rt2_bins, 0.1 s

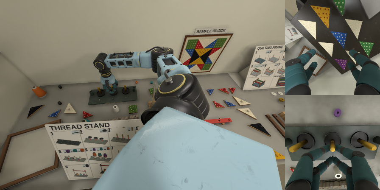R 482 -407 68, 0 0 -100, -84 -54 0, 6, tips 18 -11 129, 19 12 130, -19 5 131, -19 -4 131. L 433 317 313, 0 0 -100, 13 99 0, 80, tips 18 48 131, 19 -48 131, -19 -49 131, -19 48 131. Base. Head -64 52. Camera 85 -66 632, 27 -55 -79, -90 -44 0

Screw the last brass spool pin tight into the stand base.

0 128 128 128 128 128 128 255 128 128 128 128 128 128 128 128 128 128 128 128 128 128 128 128 128 128 70 128 128 128 128 128 128 128 128 128 128 128 128 128 128 128 128 128
